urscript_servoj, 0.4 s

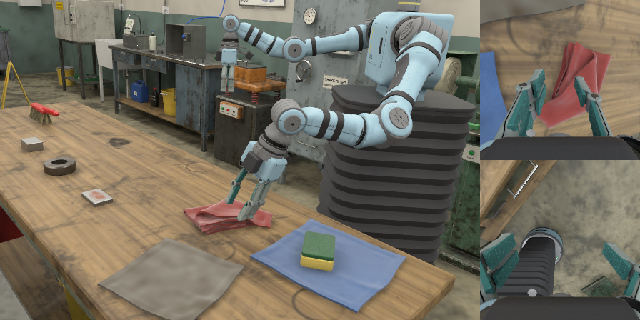R joints 70 0 45 0 -115 0, 552 -212 208, 0 0 -100, 0 -100 0, 120. L joints 26 44 69 48 -80 34, 475 476 73, 38 -7 -92, 68 -66 33, 45. Torso joints 420. Camera 462 1321 484, 2 -94 -34, -100 -4 5
servoj([1.2183, 0.0000, 0.7874, 0.0002, -2.0083, 0.0001]) # right
rq_move(0) # right
servoj([0.4618, 0.7620, 1.2129, 0.8416, -1.3951, 0.5879]) # left
rq_move(159) # left
set_torso([0.420])

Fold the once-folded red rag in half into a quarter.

servoj([1.2158, -0.0005, 0.7931, -0.0005, -2.0097, 0.0000]) # right
servoj([0.3724, 0.7510, 1.4205, 0.7504, -1.6390, 1.0645]) # left
rq_move(168) # left
